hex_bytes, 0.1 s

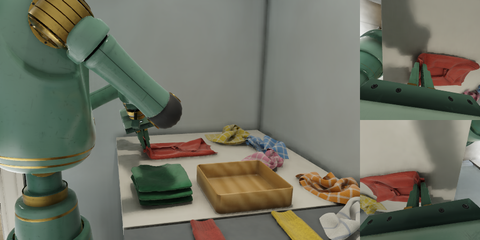R -122 365 1126, 17 95 26, -94 23 -23, 7. L -148 364 1226, 24 97 -2, 95 -23 23, 7. Base. Camera 1222, 0 24 97, 100 -1 0

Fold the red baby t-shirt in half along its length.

7FC7A47DC83E80C7FFF0E7FE85C7D07C57F9801F13800800800
